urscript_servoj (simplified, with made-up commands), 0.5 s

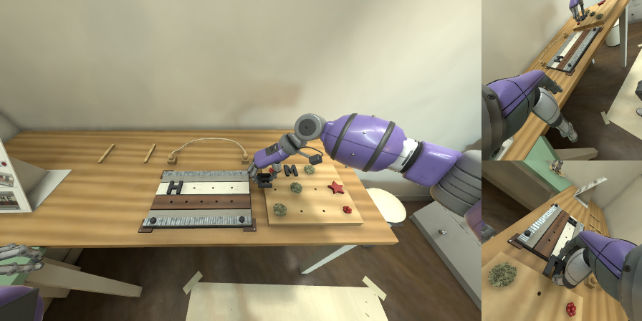R joints 94 42 -82 91 102 -58 -51, 492 -78 62, 0 0 -100, -1 100 0, 34, tips 15 22 124, 23 71 125, 6 71 125, -10 42 56. L joints -32 33 72 122 96 -83 -52, 190 458 108, 0 0 -100, -86 50 0, 93, tips 15 8 124, 21 -98 127, 4 -102 125, -12 -103 122. Torso joints 441. Base. Head 0 47. Camera 162 0 501, 69 0 -73, 0 -100 0
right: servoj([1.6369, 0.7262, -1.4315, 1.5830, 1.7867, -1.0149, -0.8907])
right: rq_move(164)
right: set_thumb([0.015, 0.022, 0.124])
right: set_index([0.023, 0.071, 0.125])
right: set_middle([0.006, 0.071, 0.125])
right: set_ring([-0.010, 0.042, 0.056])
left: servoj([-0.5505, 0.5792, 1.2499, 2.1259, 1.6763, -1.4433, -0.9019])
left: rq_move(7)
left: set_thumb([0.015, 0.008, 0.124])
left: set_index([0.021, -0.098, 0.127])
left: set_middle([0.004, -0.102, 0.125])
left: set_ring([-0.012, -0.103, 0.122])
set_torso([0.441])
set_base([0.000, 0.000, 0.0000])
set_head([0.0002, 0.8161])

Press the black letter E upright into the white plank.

right: servoj([1.6863, 0.4818, -1.4954, 1.4859, 1.7052, -0.9522, -0.7311])
right: rq_move(204)
right: set_thumb([0.017, 0.050, 0.116])
right: set_index([0.022, 0.056, 0.121])
right: set_middle([0.006, 0.056, 0.120])
right: set_ring([-0.010, 0.044, 0.055])
left: servoj([-0.5506, 0.5796, 1.2556, 2.1280, 1.6806, -1.4452, -0.9001])
left: set_thumb([0.015, 0.009, 0.124])
left: set_index([0.021, -0.101, 0.126])
left: set_middle([0.004, -0.103, 0.125])
left: set_ring([-0.013, -0.103, 0.122])
set_torso([0.440])
set_head([-0.0004, 0.8174])
